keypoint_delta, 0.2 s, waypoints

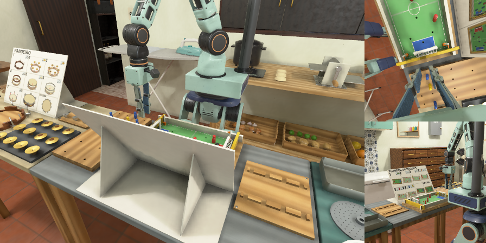R -149 369 717, 1 100 0, -43 0 -90, 26. Base. Camera 1296, 1 50 86, 100 -1 0

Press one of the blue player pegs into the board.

R469513517498500500498500500 B500500500
